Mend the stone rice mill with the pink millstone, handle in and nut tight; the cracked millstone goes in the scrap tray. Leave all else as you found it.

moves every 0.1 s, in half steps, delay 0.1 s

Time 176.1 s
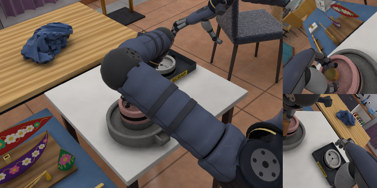C541 R536634473500600500407500538096t515464607i521629607m504630608r487631604l469625584e633611484 L481661433500600500585500553034t515479624i524429625m506430625r490460566l479461560e481589373

Lt500496500i500505500m500505500
Lt500496500i500503500m500501500
Lt500496499m500502499
Lt500488497i499505498m500505498r500500498l500500498
Lt501481494i498509497m499509496r500500497l501500497
Lt501481494i498510497m499510496r500500497
Lt502481495i499511498m500510497r500500497l501499497
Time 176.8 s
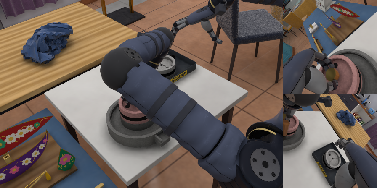C541 R536634473500600500407500538096t515464607i521629607m504630608r487631604l469625584e633611484 L481661433500600500585500553027t515474624i524433625m506433625r490460564l479461558e481589373

Li499511497m500510497r500500497
Lr500500497l500500498
Lt501481495r500500497l500500498
hold
Lr500499497l500499498
L500502500500502500500
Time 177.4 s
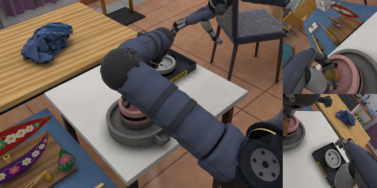C541 R536634473500600500407500538096t515464607i521629607m504630608r487631604l469625584e633611484 L481661433500600500585500553026t515474624i524434625m506433625r490460559l479460554e481589373

L500502500500516500500
L500502500500536500500r500499499l500499498
L500502500500556500500e487486468
L500500500500568500500
L502500499500574500500r499499499
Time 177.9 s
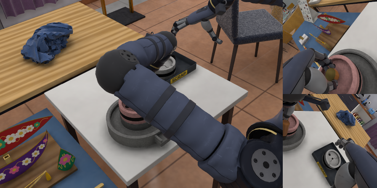C541 R536634473500600500407500538096t515464607i521629607m504630608r487631604l469625584e633610484 L481661433500600500597500524026t515474624i524434625m506434625r490459557l478458551e479587369

L502500499500576500500
L500502500500576500500e472504437
L500502500500576500500
L502500499500576500500
L500500500502576499500e474522432
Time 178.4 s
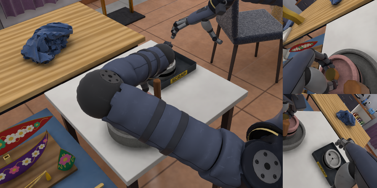C541 R536634473500600500407500538096t515464607i521629607m504630608r487631604l469625584e633610484 L481661433500600500589500454026t515474624i524433625m506433625r490458556l478458551e472588353

L500500500502576499500
L502500499500574500500
L500502500500574500500
L500502500500576500500e487528456
L500500500500574500500
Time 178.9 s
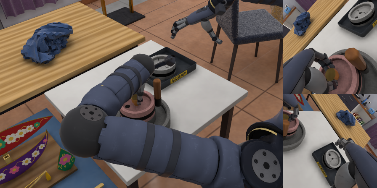C541 R536634473500600500407500538096t515464607i521629607m504630608r487631604l469625584e633610484 L481661433500600500537500407026t515474624i524434625m506434625r490458556l478458551e465595336

L500502500500572500500
L500502500502572499500
L500502500500574500500
L500502500500574500500
L500502500500576500500e492536529
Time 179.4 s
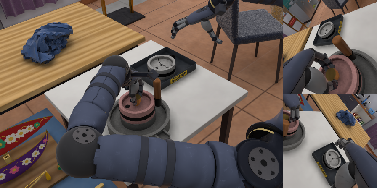C541 R536634472500600500407500538096t515464607i521629607m504630608r487631604l469625584e633611484 L481661433500600500470500404026t515474624i524434625m506434625r490458556l478458551e462605332

L500502500500578500500
L500502500500576500500
L502502499500562500500
L502500499500546500500e503506536
L502500499500526500500
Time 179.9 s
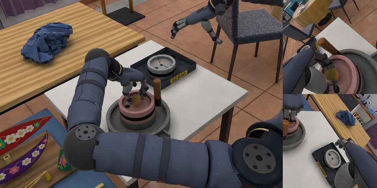C541 R536634473500600500407500538096t515464607i521629607m504630608r487631604l469625584e633610484 L481661433500600501419501441026t515474624i524434625m506434625r490458556l478458551e461613342

hold
hold
Lt501483495i498508498m500508497r500499500
L500500500498500501500t500493498i499503499m500503499
Lt500501500i500499500m500499500r500501500
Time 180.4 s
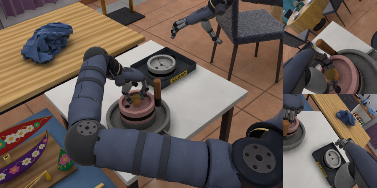C541 R536634473500600500407500538096t515464607i521629607m504630608r487631604l469625584e633610484 L481661433500600501415501447026t515475624i524434625m506434625r490458556l478458551e461613344

Lt500502500i500498500m500498500r500501500
Lt500503500i500497500m500497500
Lt500503500i500496500m500496500
Lt500509500i500490500m500489500r500500503l500501503
Lr500501504
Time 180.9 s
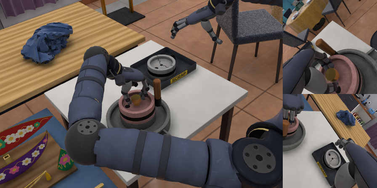C541 R536634473500600500407500538096t515464607i521629607m504630608r487631604l469625584e633610484 L481661433500600500415500447035t515479624i524429625m506429625r490458556l478458551e462613345

Lt500505500r500501507l501502506
Li500498500l500501503
Lr500500504l500500503
L500500500500484500500r500500502l500500502
L500500500500462500500r500500502
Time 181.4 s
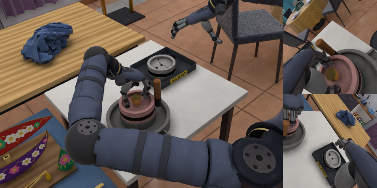C541 R536634473500600500407500538096t515464607i521629607m504630608r487631604l469625584e633610484 L481661433500600500416500446050t515486624i524421625m506421625r490459564l478460557e462613345

L500498500500436500500
L501498497500418500500l500500501e503468444
L502498499502416499500e508450452
L503498501503422501500
L503498501500426500500l501501501e515444483
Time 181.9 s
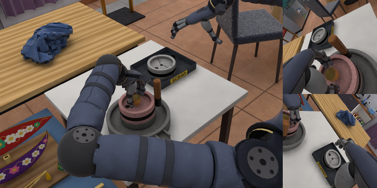C541 R536634472500600500407500538096t515464607i521629607m504630608r487631604l469625584e633611484 L481661433500600500466500406050t515486624i524421625m506420625r490460566l478460559e462606333

L500500500500426500500
L500498500500428500500e511466507
L502500499500424500500e502500518
L500500500500416500500e498508534
L498500501500410500500
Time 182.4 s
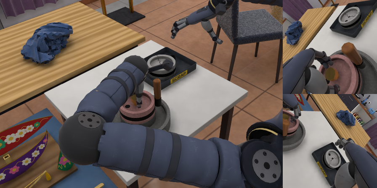C541 R536634473500600500407500538096t515464607i521629607m504630608r487631604l469625584e633610484 L481661432500600500535500406050t515486624i524421625m506420625r490460566l479461560e465597333

L499498503500408500500
L501500502500406500500e528470582
L501500502498406501500
L500500500498406501500
L500502500497406499500e537486585
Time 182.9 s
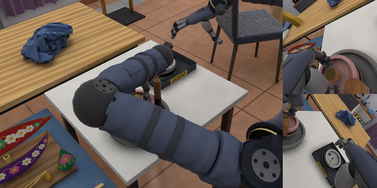C541 R536634473500600500407500538096t515464607i521629607m504630608r487631604l469625584e633611484 L481661433500600501594500465050t515486624i524421625m506420625r490460566l479461560e469592351

L500502500497406499500e544482581
L502500499497406499500
L503498501498420501500e530502559
L502500499498442501500
L502502499499466498500
